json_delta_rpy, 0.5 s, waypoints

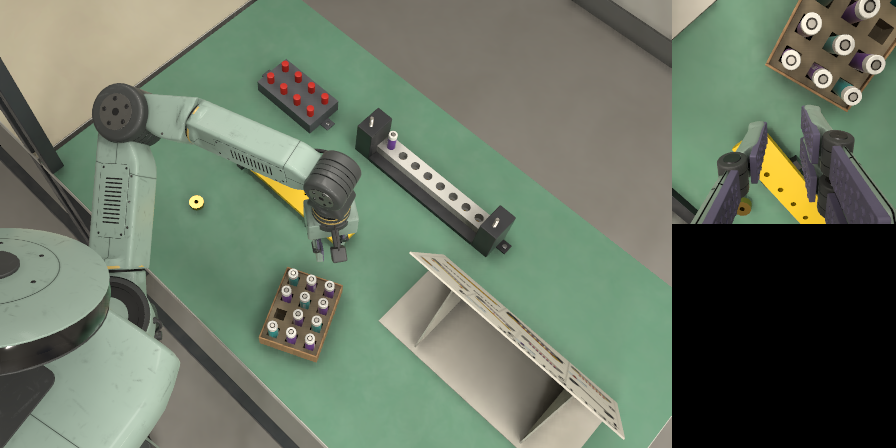R 565 -189 138, 1 0 -100, -67 74 -1, 25. Base. Camera 86 -452 1367, 38 20 -90, 53 -85 3

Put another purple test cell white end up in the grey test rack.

{"arm": {"position": {"x": -141.5, "y": -15.7, "z": -15.5}, "rotation": {"roll": 0.0, "pitch": 0.8, "yaw": -25.5}}}
